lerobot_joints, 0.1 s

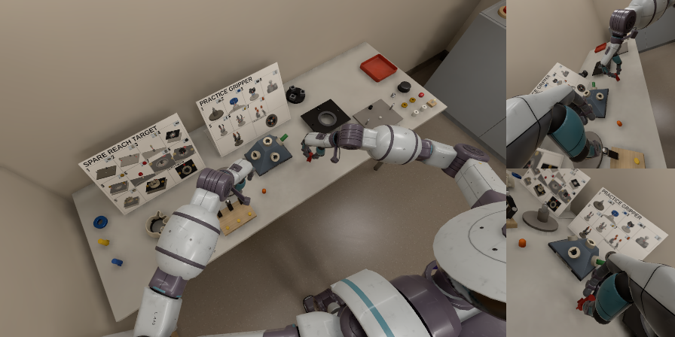R joints 69 41 -59 115 40 -70 33, 673 -55 81, 0 0 -100, 87 50 0, 9, tips 22 41 152, 34 68 154, 9 73 154. L joints 82 77 -61 123 86 -56 -3, 597 296 225, 0 0 -100, -70 72 0, 45, tips 21 -25 153, 33 -90 155, 9 -91 155. Torso joints 479. Base. Camera 208 386 1142, 42 -14 -90, -38 -93 -3
{"right_j1.pos": 69.2, "right_j2.pos": 40.9, "right_j3.pos": -59.4, "right_j4.pos": 114.6, "right_j5.pos": 40.5, "right_j6.pos": -69.7, "right_j7.pos": 33.5, "right_grip.pos": 7, "right_thumb_x.pos": 21.9, "right_thumb_y.pos": 41.4, "right_thumb_z.pos": 152.3, "right_index_x.pos": 33.7, "right_index_y.pos": 68.3, "right_index_z.pos": 153.8, "right_middle_x.pos": 9.0, "right_middle_y.pos": 72.9, "right_middle_z.pos": 153.6, "left_j1.pos": 82.4, "left_j2.pos": 77.3, "left_j3.pos": -60.9, "left_j4.pos": 122.6, "left_j5.pos": 85.7, "left_j6.pos": -55.7, "left_j7.pos": -3.0, "left_grip.pos": 38, "left_thumb_x.pos": 21.2, "left_thumb_y.pos": -25.1, "left_thumb_z.pos": 153.4, "left_index_x.pos": 33.1, "left_index_y.pos": -89.9, "left_index_z.pos": 155.0, "left_middle_x.pos": 9.1, "left_middle_y.pos": -90.7, "left_middle_z.pos": 154.6, "t1.pos": 479.0, "forward.pos": 0.0, "left.pos": 0.0, "turn_left.pos": 0.0}

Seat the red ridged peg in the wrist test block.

{"right_j1.pos": 73.5, "right_j2.pos": 40.8, "right_j3.pos": -58.4, "right_j4.pos": 115.5, "right_j5.pos": 46.1, "right_j6.pos": -71.9, "right_j7.pos": 30.2, "right_grip.pos": 0, "right_thumb_x.pos": 22.9, "right_thumb_y.pos": 54.4, "right_thumb_z.pos": 148.3, "right_index_x.pos": 31.7, "right_index_y.pos": 62.3, "right_index_z.pos": 151.8, "right_middle_x.pos": 8.0, "right_middle_y.pos": 65.9, "right_middle_z.pos": 150.6, "left_j1.pos": 82.3, "left_j2.pos": 77.3, "left_j3.pos": -61.0, "left_j4.pos": 122.5, "left_j5.pos": 85.7, "left_j6.pos": -55.6, "left_j7.pos": -3.1, "left_grip.pos": 38, "left_thumb_x.pos": 21.1, "left_thumb_y.pos": -25.2, "left_thumb_z.pos": 153.4, "left_index_x.pos": 33.1, "left_index_y.pos": -90.1, "left_index_z.pos": 155.0, "left_middle_x.pos": 9.1, "left_middle_y.pos": -90.5, "left_middle_z.pos": 154.6, "t1.pos": 479.6, "forward.pos": 0.0, "left.pos": 0.0, "turn_left.pos": 0.0}
